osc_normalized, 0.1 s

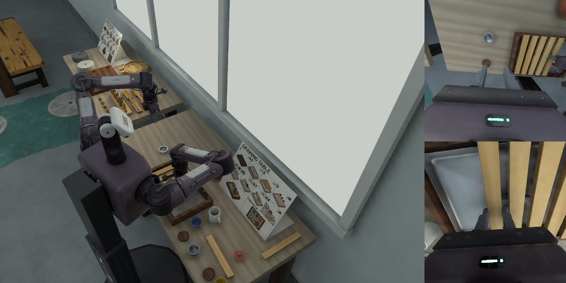R 353 -22 53, 0 -1 -100, 28 96 -1, 29. L 464 296 314, 1 0 -100, -28 -96 0, 37. Base. Camera -346 -873 1440, 54 49 -69, 67 -75 -1

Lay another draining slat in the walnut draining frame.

[0.000, 0.000, 0.000, 0.000, 0.000, 0.000, 0.20, 0.000, 0.000, 0.000, 0.000, 0.000, 0.000, 0.33, 0.000, 0.000, 0.000]
